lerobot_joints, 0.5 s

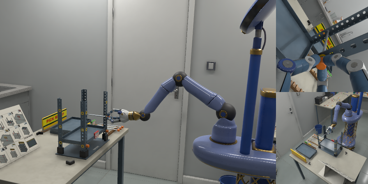R joints 13 55 17 94 -2 -48 47, 804 2 178, 99 2 -16, 10 -86 50, 10, tips 0 -12 146, 9 6 145, -14 8 146. Torso joints 589. Base. Camera 10 1725 738, 32 -93 -20, -94 -33 3
{"j1.pos": 12.8, "j2.pos": 54.8, "j3.pos": 17.1, "j4.pos": 94.2, "j5.pos": -2.2, "j6.pos": -48.0, "j7.pos": 46.9, "grip.pos": 7, "thumb_x.pos": 0.0, "thumb_y.pos": -11.9, "thumb_z.pos": 145.6, "index_x.pos": 8.9, "index_y.pos": 5.8, "index_z.pos": 144.8, "middle_x.pos": -14.1, "middle_y.pos": 8.3, "middle_z.pos": 145.8, "t1.pos": 589.4, "forward.pos": 0.0, "left.pos": 0.0, "turn_left.pos": 0.0}

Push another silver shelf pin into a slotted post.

{"j1.pos": 12.5, "j2.pos": 55.6, "j3.pos": 17.1, "j4.pos": 92.3, "j5.pos": -2.1, "j6.pos": -46.9, "j7.pos": 46.8, "grip.pos": 11, "thumb_x.pos": -2.0, "thumb_y.pos": 9.3, "thumb_z.pos": 132.5, "index_x.pos": -10.9, "index_y.pos": -3.1, "index_z.pos": 132.0, "middle_x.pos": 16.0, "middle_y.pos": -11.4, "middle_z.pos": 120.7, "t1.pos": 589.4, "forward.pos": 0.3, "left.pos": 0.0, "turn_left.pos": 0.0}
